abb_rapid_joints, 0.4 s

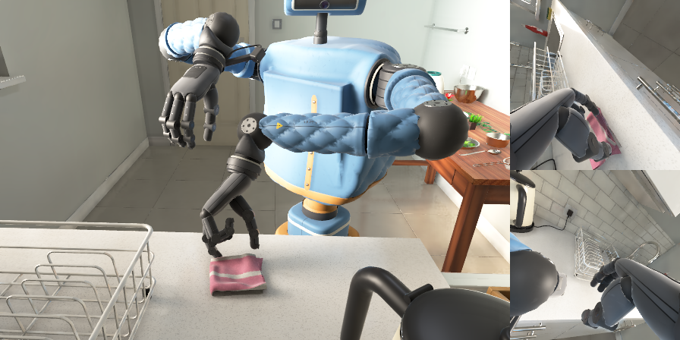R joints 112 5 -84 87 -115 78 -112, 554 100 1120, 10 6 -99, 95 30 12, 45, tips 17 16 124, 26 77 125, 6 78 125, -15 78 121. L joints 98 41 -97 107 52 -79 28, 573 228 940, 9 56 -83, -84 49 23, 36, tips 19 -10 124, 27 -81 124, 6 -44 75, -13 -40 67. Torso joints 323. Camera 889 635 1346, -60 -67 -43, -74 67 -1
T_ROB_R: MoveAbsJ [111.7,5.0,-84.1,86.9,-114.8,78.4,-112.2], vmax, fine, tool0;
T_ROB_R: g_MoveTo 44.6;
T_ROB_R: Set_thumb [17.0,16.2,123.5];
T_ROB_R: Set_index [26.3,77.2,124.9];
T_ROB_R: Set_middle [5.6,77.5,124.6];
T_ROB_R: Set_ring [-15.3,77.7,121.2];
T_ROB_L: MoveAbsJ [97.9,40.9,-97.2,107.1,51.9,-79.3,27.6], vmax, fine, tool0;
T_ROB_L: g_MoveTo 36.0;
T_ROB_L: Set_thumb [19.3,-10.1,123.7];
T_ROB_L: Set_index [26.7,-81.4,124.4];
T_ROB_L: Set_middle [5.6,-43.8,75.1];
T_ROB_L: Set_ring [-13.1,-40.3,67.0];
Set_torso [323.4];

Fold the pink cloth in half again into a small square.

T_ROB_R: g_MoveTo 44.7;
T_ROB_R: Set_thumb [16.9,16.3,123.5];
T_ROB_R: Set_index [26.0,77.9,124.9];
T_ROB_R: Set_middle [5.6,77.5,124.3];
T_ROB_R: Set_ring [-14.9,77.9,121.2];
T_ROB_L: MoveAbsJ [98.3,40.5,-97.0,108.5,52.3,-80.9,28.6], vmax, fine, tool0;
T_ROB_L: g_MoveTo 37.4;
T_ROB_L: Set_thumb [19.4,-9.8,123.8];
T_ROB_L: Set_index [26.9,-82.9,124.5];
T_ROB_L: Set_middle [5.6,-43.8,75.2];
T_ROB_L: Set_ring [-13.2,-40.3,67.1];
